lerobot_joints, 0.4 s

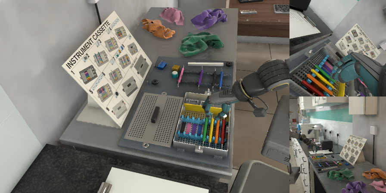R joints 19 -27 64 125 -2 30 40, 333 285 95, 12 4 -99, 97 22 12, 9, tips 13 28 105, 18 50 105, 3 49 105. Torso joints 479. Base. Camera 189 779 642, 48 -57 -67, -82 -56 -11
{"j1.pos": 18.5, "j2.pos": -27.4, "j3.pos": 64.4, "j4.pos": 125.4, "j5.pos": -1.6, "j6.pos": 29.9, "j7.pos": 39.9, "grip.pos": 11, "thumb_x.pos": 12.7, "thumb_y.pos": 28.2, "thumb_z.pos": 104.7, "index_x.pos": 17.6, "index_y.pos": 50.2, "index_z.pos": 105.5, "middle_x.pos": 3.2, "middle_y.pos": 49.4, "middle_z.pos": 104.8, "t1.pos": 479.2, "forward.pos": 0.0, "left.pos": 0.0, "turn_left.pos": 0.0}

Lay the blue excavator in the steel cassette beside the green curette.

{"j1.pos": 11.4, "j2.pos": -27.4, "j3.pos": 53.2, "j4.pos": 130.0, "j5.pos": -0.4, "j6.pos": 27.9, "j7.pos": 33.3, "grip.pos": 17, "thumb_x.pos": 12.7, "thumb_y.pos": 26.2, "thumb_z.pos": 104.7, "index_x.pos": 17.6, "index_y.pos": 52.1, "index_z.pos": 105.5, "middle_x.pos": 3.2, "middle_y.pos": 52.4, "middle_z.pos": 105.9, "t1.pos": 479.0, "forward.pos": 0.1, "left.pos": 0.0, "turn_left.pos": 0.0}
